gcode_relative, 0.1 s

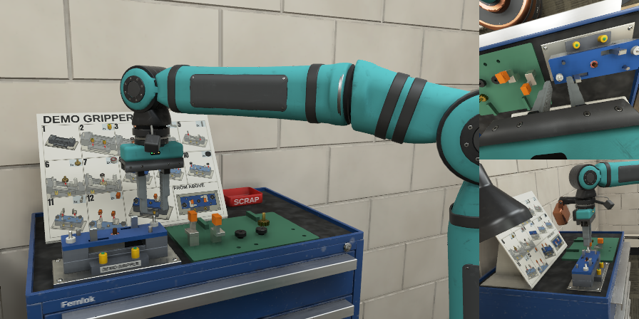R 585 274 94, 0 -1 -100, 17 99 -1, 30. Camera -133 594 323, 79 -58 -18, -59 -81 1

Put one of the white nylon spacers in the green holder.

G91 G1 X-0.2 Y-0.2 Z-5.5
